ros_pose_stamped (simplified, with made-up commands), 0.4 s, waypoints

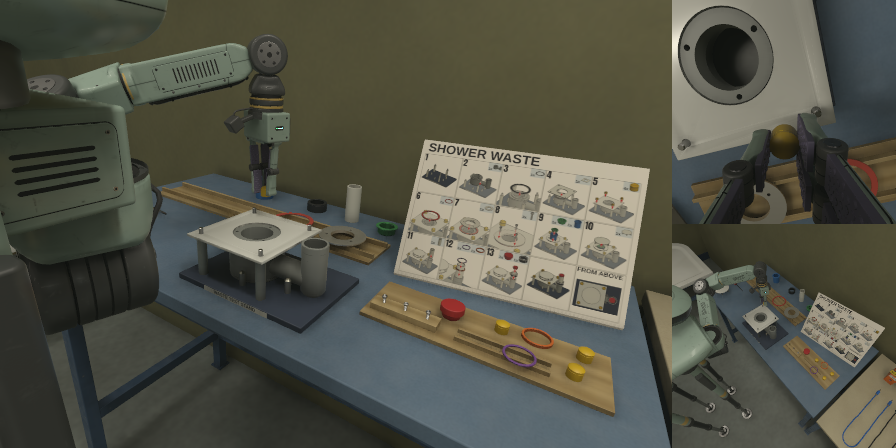R 639 113 1015, 0 -1 -100, 26 97 -1, 20. Base. Camera 40 -398 1252, 81 46 -37, 52 -85 7
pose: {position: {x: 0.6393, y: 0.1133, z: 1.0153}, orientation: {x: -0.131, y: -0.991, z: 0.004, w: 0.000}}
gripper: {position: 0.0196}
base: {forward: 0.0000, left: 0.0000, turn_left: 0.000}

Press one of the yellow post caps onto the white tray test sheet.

pose: {position: {x: 0.6392, y: 0.1455, z: 0.9915}, orientation: {x: -0.131, y: -0.991, z: -0.001, w: 0.002}}
gripper: {position: 0.0000}
base: {forward: 0.0000, left: 0.0001, turn_left: 0.000}
